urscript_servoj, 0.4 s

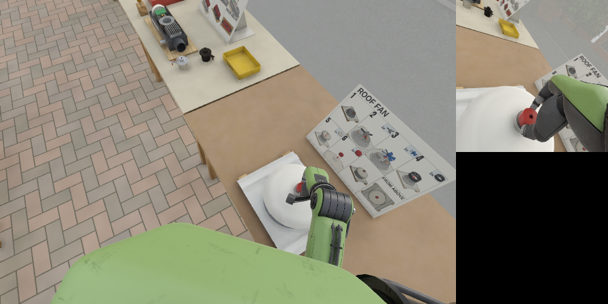R joints -16 0 121 -68 1, 389 -158 199, 0 0 -100, 100 -1 0, 17, tips 16 26 125, 15 70 126, 6 45 69, -10 42 62. Torso joints 922. Base. Camera 112 16 878, 44 12 -89, 26 -96 0
servoj([-0.2877, 0.0083, 2.1130, -1.1818, 0.0170])
rq_move(211)
set_thumb([0.016, 0.026, 0.125])
set_index([0.015, 0.070, 0.126])
set_middle([0.006, 0.045, 0.069])
set_ring([-0.010, 0.042, 0.062])
set_torso([0.922])
set_base([0.000, 0.000, 0.0000])

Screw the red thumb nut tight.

servoj([-0.2865, 0.0096, 2.1136, -1.1845, 0.0191])
rq_move(192)
set_thumb([0.011, 0.021, 0.125])
set_index([0.019, 0.075, 0.126])
set_middle([0.006, 0.045, 0.068])
set_base([0.000, 0.000, 0.0001])
